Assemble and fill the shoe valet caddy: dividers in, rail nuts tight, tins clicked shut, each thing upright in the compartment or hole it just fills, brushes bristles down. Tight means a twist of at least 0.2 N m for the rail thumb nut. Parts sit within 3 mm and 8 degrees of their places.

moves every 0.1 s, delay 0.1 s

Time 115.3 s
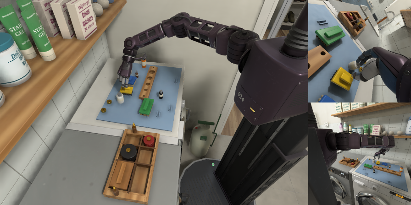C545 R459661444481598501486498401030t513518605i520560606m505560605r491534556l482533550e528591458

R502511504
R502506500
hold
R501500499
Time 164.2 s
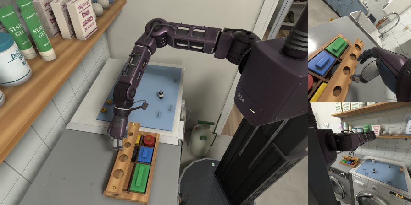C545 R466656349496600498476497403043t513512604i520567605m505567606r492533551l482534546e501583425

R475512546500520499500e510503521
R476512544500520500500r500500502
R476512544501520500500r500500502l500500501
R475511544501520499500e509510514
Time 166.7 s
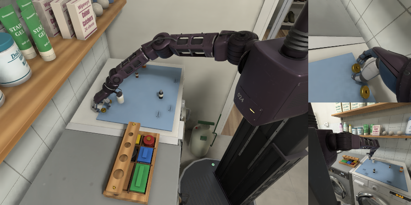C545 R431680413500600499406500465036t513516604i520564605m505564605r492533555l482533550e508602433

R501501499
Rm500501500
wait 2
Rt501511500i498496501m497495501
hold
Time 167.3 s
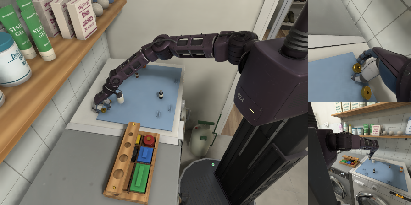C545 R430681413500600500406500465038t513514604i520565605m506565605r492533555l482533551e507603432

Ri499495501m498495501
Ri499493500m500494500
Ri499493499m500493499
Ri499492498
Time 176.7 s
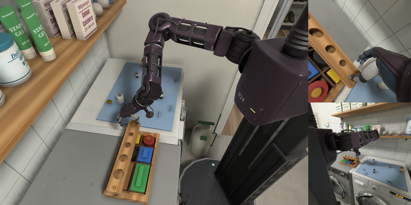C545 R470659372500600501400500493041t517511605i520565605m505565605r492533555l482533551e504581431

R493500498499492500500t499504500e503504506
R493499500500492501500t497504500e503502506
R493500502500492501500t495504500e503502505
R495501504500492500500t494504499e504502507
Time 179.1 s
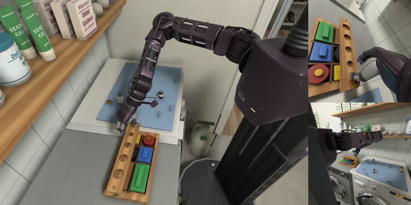C545 R470659368500600500427500431037t517516604i520565605m505565605r492533555l482533551e508583438

R494500506500492500500t495501500e502497503
R497500507500491500500t496498500e503498504
R500500507500492500500t496495501e504498506
R503499507500492500500t497493501e504497506
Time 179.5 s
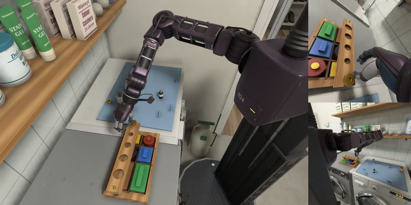C545 R467659370500600500437500422031t512522603i520565605m505565605r492533555l482533551e508581438

R505499507500492500500t498492501e504498506
R508500506500492500500t499490501e504499506
R511500505500492500500t501489501e505501507
R513500502500492500500t503489501e505503507
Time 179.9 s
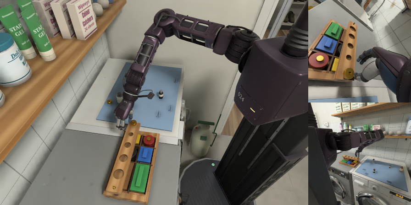C545 R468659373500600500447499415034t508518604i520565605m505565605r492533555l482533551e510580440

R514500499500492500500t505491501e504505506
R511500498500494500500t506495501
R505500498t504499500
Rt502503500
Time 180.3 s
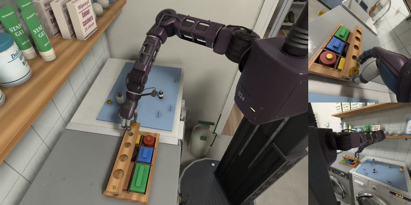C545 R472659373499600499455499411045t512508605i520565605m505565605r492533555l482533551e511582443

Rt500505500
Rt499506500
Rt499506500
R502499498t499506499
R504500496500497500500t499506499
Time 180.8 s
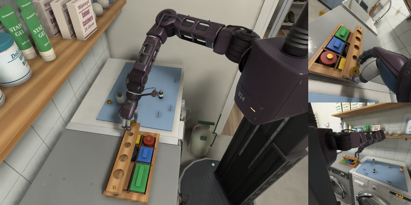C545 R473659373500600499455499411042t513510605i520565605m505565605r492533555l482533551e511582443

R506501493500495500500t499507499e500505501
R507501490500493500500e499507499
R506500489500493500500t501509500e498505497
R503498488500493500500e496501495
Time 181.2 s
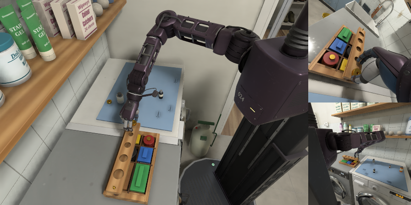C545 R474660372500600500461500408043t511510604i520565605m505565605r492533555l482533551e511583443

R499499488500494500500t501511499e496502494
R496500490500494500500t500512499
R494500492500493500500
R493500495500493500500t495508499
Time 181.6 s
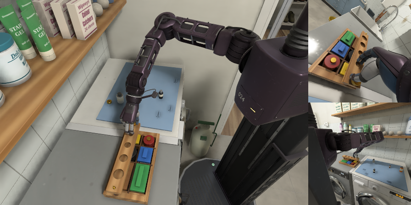C545 R475659368500600500469500405038t517514605i520565605m505565605r492533555l482533551e509584440

R492500498500493501500
R493501501500493500500t493500500
R495500503500493500500t496496500
R497499505500494500500t497494500
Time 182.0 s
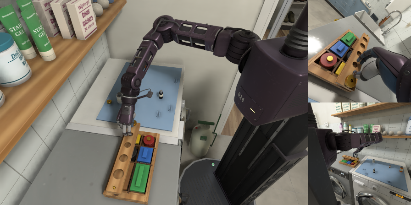C545 R471659367500600500479500402029t513524603i520565605m505565605r492533555l482533551e508586438

R499499506500494500500t499492501
R502500507500493500500t500492501
R504500508500493500500t501490501
R507500509500494500500t502488501
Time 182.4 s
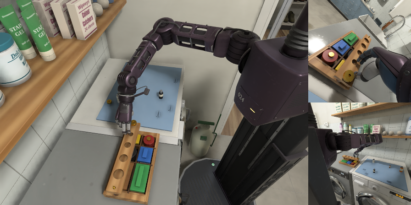C545 R470659369500600500488499401030t509522603i520565605m505565605r492533555l482533551e509589439

R509500508500494500500t504488501
R511500506500494500500t506489501
R512499502500494500500t507494501
R511499499500494500500t504499501
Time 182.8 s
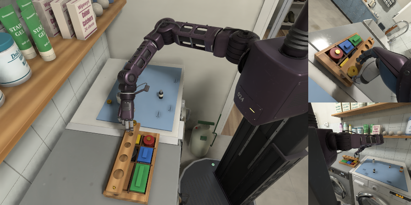C545 R473659373500600499497499400043t510510604i520565605m505565605r492533555l482533551e511590442

R510499497501493500500t500504500
R509500495501493500500t499506500
R507500493500494500500e497498496
R505500491500494500500t499505500
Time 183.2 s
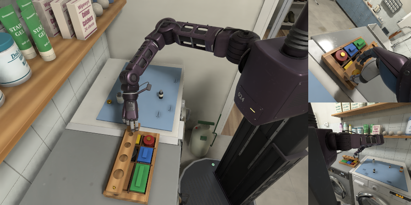C545 R476659372500600500506500400043t513510605i520565605m505565605r492533555l482533551e511590442

R503499489500494500500t499506500
R501499488500493500500t499508500
R498498490500493500500t497510499
R495499491500493500500t495510499
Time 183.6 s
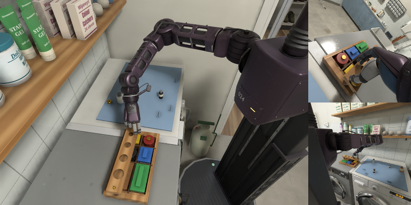C545 R478659369500600500515500401044t516509605i520565605m505565605r492533555l482533551e509590439

R492500493500494501500t493509499
R490500495499494501500t490507499
R490500499500493500500t488502499
R492500503500493500500t494497500
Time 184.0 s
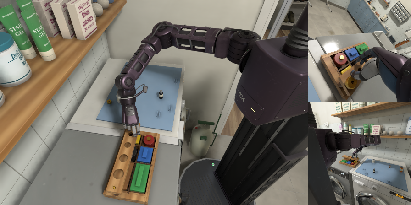C545 R476659366500600500524500403032t515520604i520565605m505565605r492533555l482533551e507591435

R496499505500493500500t498495500
R498499507500493500500t502494501
R500499508500494500500t504494501
R502499509500494501500t505493501
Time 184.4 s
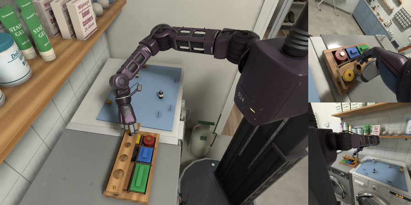C545 R473659368500600499534499406032t508520603i520565605m505565605r492533555l482533551e506593433

R504500510500494500500t506492501
R507500509501494500500t507492501
R510499506501494500500t508493501
R512499503500494500500t508497501
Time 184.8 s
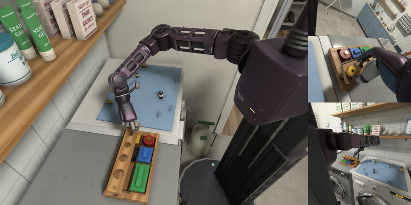C545 R473659372500600499542499409040t509513604i520565605m505565605r492533555l482533551e507593434

R512499501500494500500t507501501
R511500499500493500500t504503500
R509500497500493500500t501504500
R508500495500494500500t499505500e497497496
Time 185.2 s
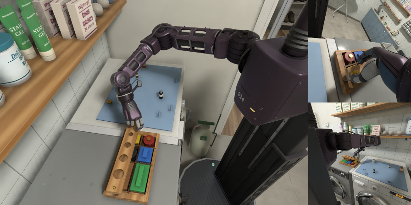C545 R478659373500600499550500414044t517509605i520565605m505565605r492533555l482533551e507593436

R507499494500494500500t498505500
R505499492500493500500t497505499
R503500490500493500500t496506499
R500500490500494500500t494506499
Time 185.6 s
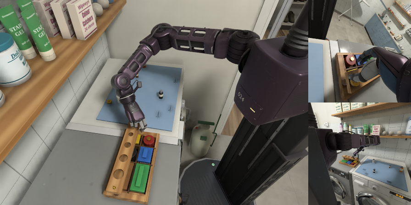C545 R480659371500600499558499419042t518511605i520565605m505565605r492533555l482533551e506592434

R497499491500494500500t492505499
R494499493500493500500t490503500
R492499496500493500500t489500500e494498488
R491500499500493500500t492497500
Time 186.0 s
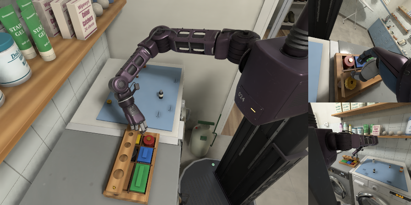C545 R480659368500600499565499424033t515520604i520565605m505565605r492533555l482533551e504593429

R492499502500494501500t495495500
R495499505500494501500t499494501
R497499506501493500500t503496501
R498500507501493500500t505497501
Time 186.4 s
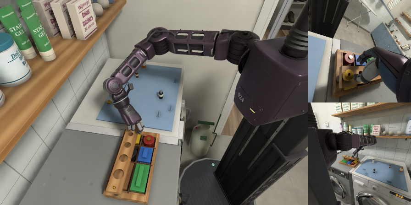C545 R476659369500600499572499430036t507516604i520565605m505565605r492533555l482533551e502593426

R499501509500494500500t507497501
R502501511500494500500t507496500e500497501
R504501511500495500500t508496500e500495502
R505501506501497500500t509498500
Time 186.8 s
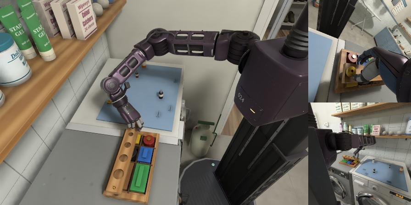C545 R475659371500600499577499437037t508515604i520565605m505565605r492533555l482533551e502593425

R504500502t508501500
Rt504503500
hold
Rt500504500
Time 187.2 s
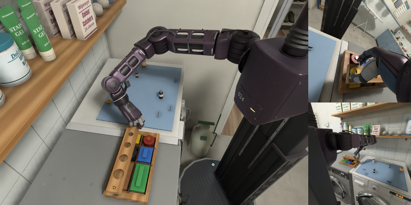C545 R476659374500600500580500440042t516511604i520565605m505565605r492533555l482533551e502592425

Rt499504500
R504499501t498505500
R507499503t497505500
R510498503
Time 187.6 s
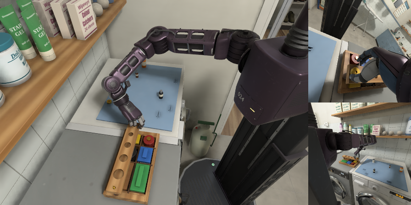C545 R476659374500600500580500440041t515511605i520565605m505565605r492533555l482533551e502591426

R512498501t499507500
R513498498
R511499495t500509500
R508500491
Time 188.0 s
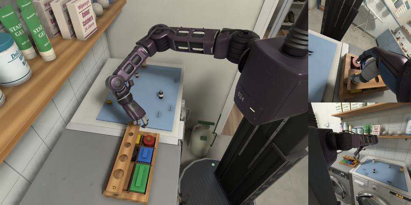C545 R480659375500600500580500440041t514512605i520565605m505565605r492533555l482533551e504591429

R505501489t498508499
R502501488t497506499
R499500488t495503499
R496500489t494500499
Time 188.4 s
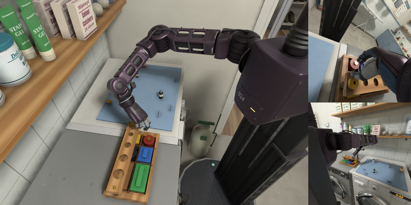C545 R482659371501600500580500440033t515519604i520565605m505565605r492533555l482533551e503591428

R494500492t498496500
R493499496t501495500
R492499498t501493501
R490499501t499491501
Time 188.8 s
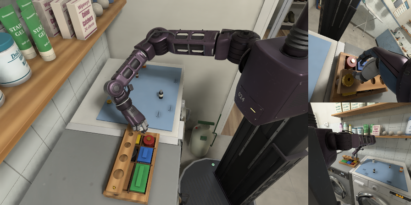C545 R479659368501600500580499440031t513522603i520565605m505565605r492533555l482533551e502592424

R490500503500500501500t499488501
R493499507t500487501
R496499510t501488501
R500500512t503490501
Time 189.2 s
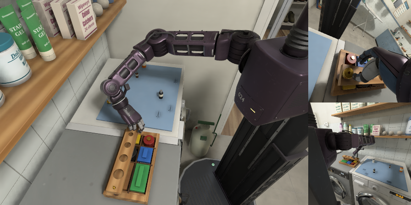C545 R476659369500600499580499440037t510515604i520565605m505565605r492533555l482533551e501593423

R503501512
R506501510t504498500e503496509
R508500507t503501500
R509499503t500505500
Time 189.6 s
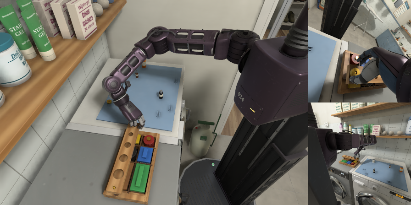C545 R476659374500600500580500440045t513507605i520565605m505565605r492533555l482533551e502592426

R510498501t499506500
R510498498t498507500
R509499495t498506500
R507499491t498506499
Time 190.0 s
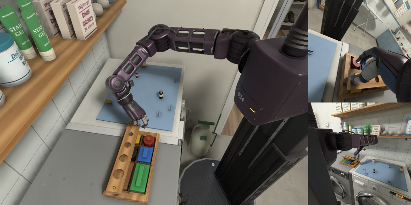C545 R480659375500600500580500440043t514510605i520565605m505565605r492533555l482533551e504591429

R506499488t498508499
R503499487
R500500487t494508499
R495501488t492505499
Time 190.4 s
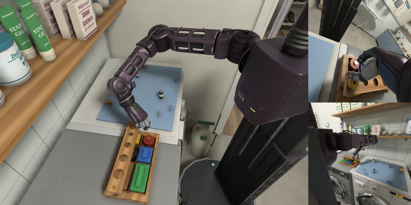C545 R482659372500600500580500440038t518514604i520565605m505565605r492533555l482533551e503591428

R492501491t492501500
R491500496t498497501
R492499499t499494501
R493499502t502494501
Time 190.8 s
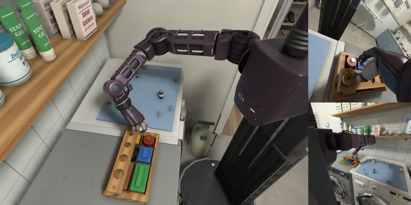C545 R479659368500600500580500440033t510520604i520565605m505565605r492533555l482533551e502592424

R493500504t502493501
R494500507t503491501
R496500509t504491501
R499501511t505489501e501496504
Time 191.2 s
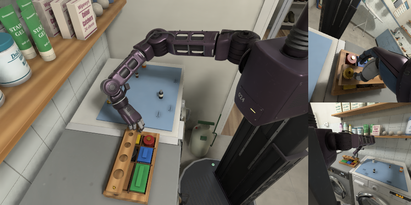C545 R476659370500600499580499440034t509519604i520565605m505565605r492533555l482533551e501592423

R503501512t506490501e501494506
R502501512500495500500t507492500e500494502
R498501510500489500500t507497500e496495492
R495499504500485500500t501502500e493494483
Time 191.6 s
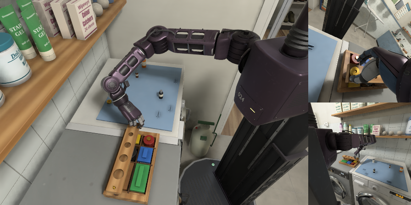C545 R475659375500600499583499444044t514508605i520565605m505565605r492533555l482533551e502591425

R495499500500483500500t498505500e491488476
R497499499500488500500t497505500e493487480
R499499499501494500500t498504500
hold
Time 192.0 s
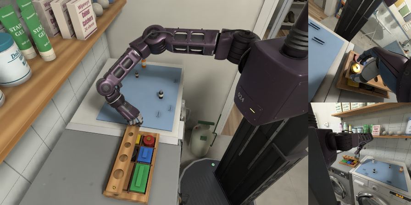C545 R473659375500600499592499461040t513512605i520565605m505565605r492533555l482533551e499586417

hold
R502499500500502501500t500502500i500498500m500498500
R502499499500503500500t500512500i500488500m500488500
R501499500500508500500m500488500
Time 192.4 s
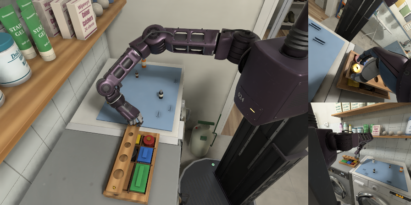C545 R473659375500600500592500460036t513515605i520564605m505563605r492533555l482533551e498586416

R501500499500516500500m500492500
R502500499500530500500t500505498i500499499m500499498l500500499
R502500500500543500500t502513496i499497498m500496497r500500498l500500498
R502500500500550500500t503520493i499493497m500493496l501500498e520504545
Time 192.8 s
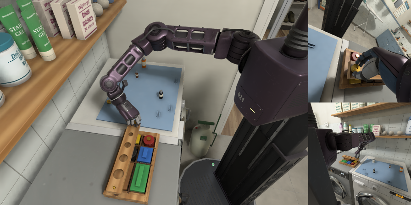C545 R473659375500600500575500434021t511522605i520555605m505555605r492533555l482533550e500586422

R501499499500552501500m499492497r500500497l501500498
R501499498500551501500t505519494i499492498m499490497l501500498
R501499498499549500500t506515495i498493498m499491497r500500498
R502499498499539500500t508512497m500494498r500500498l500500498
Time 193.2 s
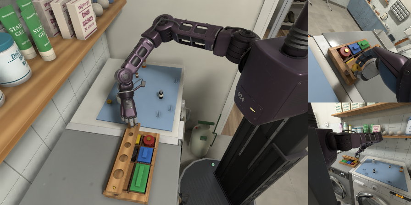C545 R473659376499600501512501401016t508525603i520554604m505553604r492533552l483533547e508585438

R503499499499527500500t509515496i498493498m500494498r500500498l500500498
R503500499500521500500t511517495i499492498m500493498r500500498
R503501499501520500500t505509498i500497500m500497499l500500498
R502502500501519499500t504509498i500498500r499501499l500501499e496476490
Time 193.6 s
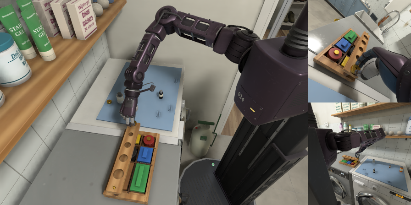C545 R474658376499600499473499404011t509528603i519551604m505552604r492533550l482533545e511578442

R503502500501518499500t505511496m500496498e498486494
R503503500500517499500
R502503500500516500500t507512496i499497499m500494498r500501499l500501499
R502502500501516500500t507513496
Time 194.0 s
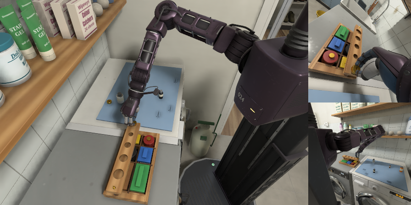C545 R474658376500600499450499414011t507529602i519550604m505553604r491534549l482534544e510573440

R501502500502516500500t508514495i499497499m500493497r500501499
R501503500501516500500
R500503501501514500500
R500503501501508500500
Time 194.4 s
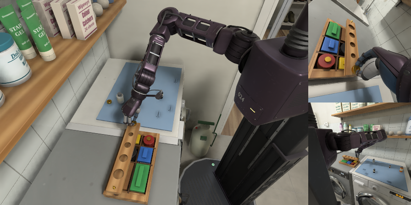C545 R475658375499600499432499426010t506529602i519549604m506554605r492535548l482535544e513581445

Rr500501499l500500499
hold
hold
R500503501501517499500t509517494i499495498m499490496
R500502501501533499500t509520491i499493497m499488495
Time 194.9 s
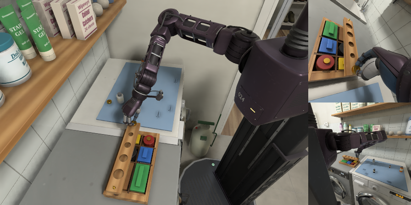C545 R475658375499600499429499429010t505529602i519549604m506554605r492536547l482535543e514582446

R500502501501541500500t510521491e493516490
R500502501502542500500
R501502501502542500500
R501503501501540500500e483504474
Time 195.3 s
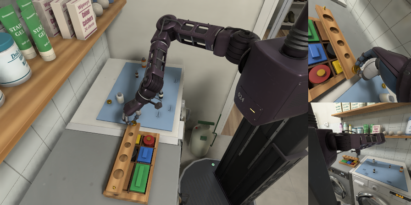C545 R475658375500600499404499472008t503531601i520549603m506554604r492536547l482535543e511588443

R502502501501526500500
hold
R503502502502503499500
Rt514517493
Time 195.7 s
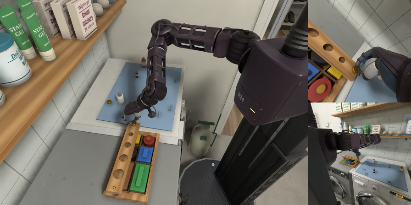C545 R474658375499600499400499508007t500532601i519548603m506553604r492536547l482535543e507589436

hold
Rt514516495i499495498m499490497
Rt512508498i499500499m499495498r500500501l500500501
Rt509494502i500509502m499504501r500499503l500499503
Rt509484503i501515502m500510501r500498507l501498506
